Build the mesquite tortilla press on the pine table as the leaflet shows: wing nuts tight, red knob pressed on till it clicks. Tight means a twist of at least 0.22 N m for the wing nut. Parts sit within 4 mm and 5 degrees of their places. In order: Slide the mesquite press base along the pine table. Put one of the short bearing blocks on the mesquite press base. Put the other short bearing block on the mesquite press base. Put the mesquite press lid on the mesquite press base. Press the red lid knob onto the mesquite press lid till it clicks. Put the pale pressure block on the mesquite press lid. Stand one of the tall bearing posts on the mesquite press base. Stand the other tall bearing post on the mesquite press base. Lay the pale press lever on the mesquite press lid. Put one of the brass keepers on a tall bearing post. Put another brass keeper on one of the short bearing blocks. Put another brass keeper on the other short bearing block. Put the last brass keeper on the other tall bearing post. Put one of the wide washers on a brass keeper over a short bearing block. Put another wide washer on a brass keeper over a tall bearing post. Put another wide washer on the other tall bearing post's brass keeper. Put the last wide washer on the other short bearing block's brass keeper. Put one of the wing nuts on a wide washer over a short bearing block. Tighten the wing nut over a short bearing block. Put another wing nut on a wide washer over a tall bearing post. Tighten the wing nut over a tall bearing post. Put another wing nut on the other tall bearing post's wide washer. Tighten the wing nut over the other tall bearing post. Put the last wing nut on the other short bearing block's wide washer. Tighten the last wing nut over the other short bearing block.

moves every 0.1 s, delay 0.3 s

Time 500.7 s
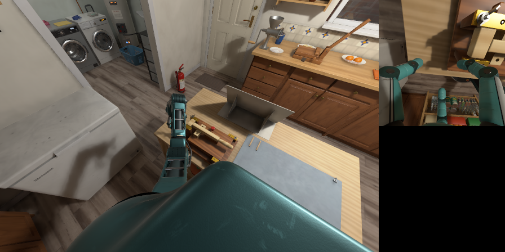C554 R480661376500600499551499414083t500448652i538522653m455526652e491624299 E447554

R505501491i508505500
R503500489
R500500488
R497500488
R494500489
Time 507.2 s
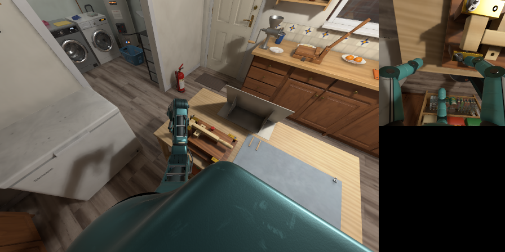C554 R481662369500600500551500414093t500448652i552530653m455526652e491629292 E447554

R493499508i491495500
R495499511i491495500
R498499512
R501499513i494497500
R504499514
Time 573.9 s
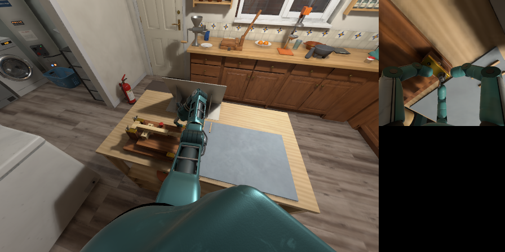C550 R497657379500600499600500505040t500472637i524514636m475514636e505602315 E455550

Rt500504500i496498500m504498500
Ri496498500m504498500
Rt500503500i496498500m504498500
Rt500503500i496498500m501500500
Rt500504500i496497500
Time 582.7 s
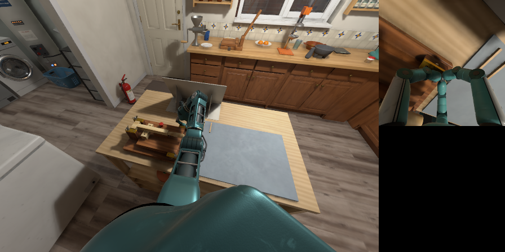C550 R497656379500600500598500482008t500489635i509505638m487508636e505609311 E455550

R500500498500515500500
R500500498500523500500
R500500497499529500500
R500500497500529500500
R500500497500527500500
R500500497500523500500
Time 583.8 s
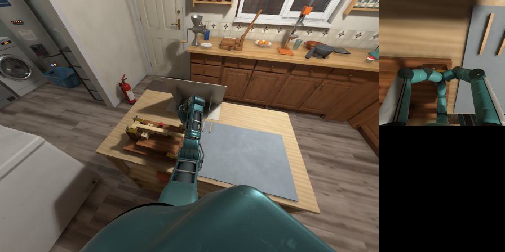C550 R497656379500600500571500430008t500491635i509505638m485509637e502618304 E455550

Ri478490478m523488481
Rt500509492i478490478m523488481
Rt500507494i482492484m518490486
Rt500503498i493497495m507496496
Rt500499500i501500500m500500501
Rt500498500i501501500m499500500
Rt500497500i502501500m498501500
R499501495t500497500i502501499m498501500
R500501495t500494501i505503499m495503500
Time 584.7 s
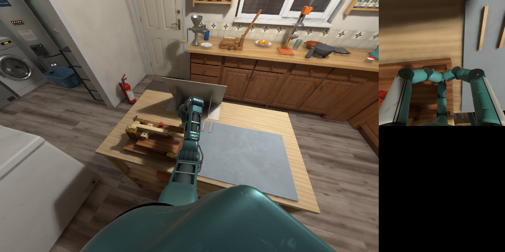C550 R497656379499600500564501423008t500492635i509505638m485509637e501620303 E455550

Rt500488501i512507498m491505500
Rt500489501i513508497m494504499
Ri513507498m498501500
Ri509505499m502499499
R501499498500501500500i503502500
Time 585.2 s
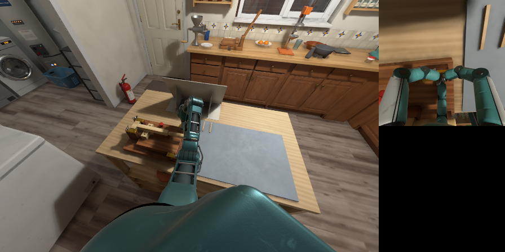C550 R497656379499600500563501423021t500483636i514508637m479512637e501620302 E455550

R500500500t500499500i497498501
Ri495497501
hold
R500495500
R501489499
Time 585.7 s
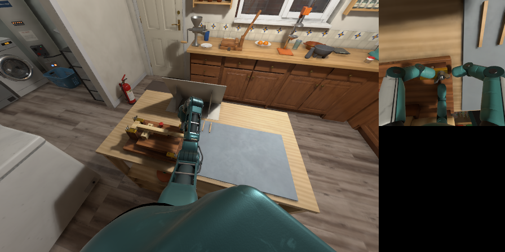C550 R497656378499600500563500422036t500476636i526515635m478513636e501620303 E455550

R500481500
R500475500
R499470501
R500471500
R500480500
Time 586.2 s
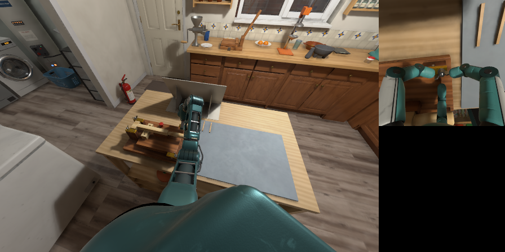C550 R497652378500600500563500422033t500476636i521512636m478512636e501619304 E455550

hold
hold
hold
R500484498502500499500t500493500i505503500m495503500
R500467496504500499500t500489505i510506506m490506506
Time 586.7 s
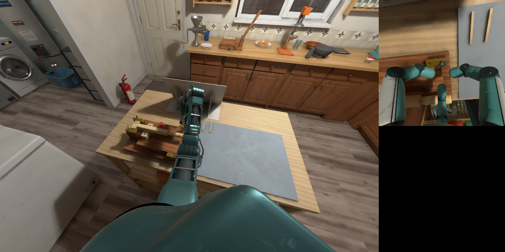C550 R497641379500600500563500422033t500476636i521512636m478512636e502615307 E455550

R500452491510500500500t500487510i513507511m487507511
R500446484514500500500
R500444479518500500500t500495505
R499446478519500499500t500498502
R499455482515500499500t500498501
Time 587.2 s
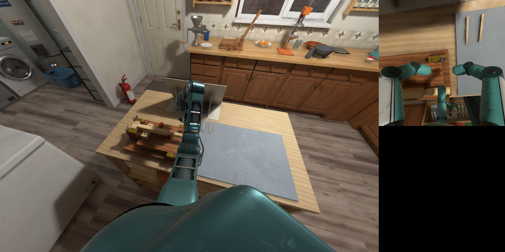C550 R497630377500600507563505422053t500465641i530517642m470518642e502614308 E455550

R499465488510500500500t500500501
R499480495t500501500
R500492499501500500500t500501500
Rt500499500
R500501500
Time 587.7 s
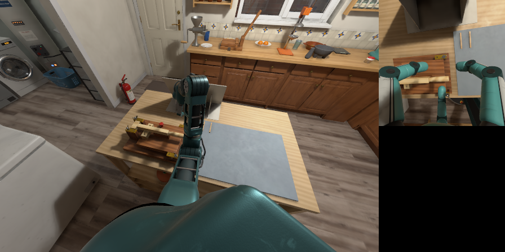C550 R497605369501594535563527427064t500460647i535520647m465520647e503615307 E455550

hold
hold
hold
hold
hold
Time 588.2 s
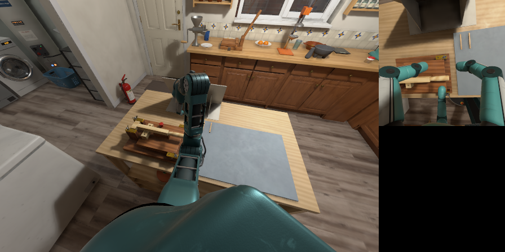C550 R497603368501593536563527427064t500460647i535520647m465520647e504614308 E455550

hold
hold
hold
hold
hold
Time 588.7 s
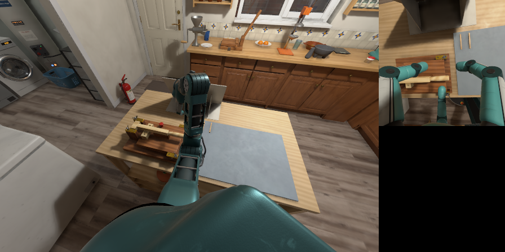C550 R497603368501593536563527427064t500460647i535520647m465520647e504614308 E455550

done
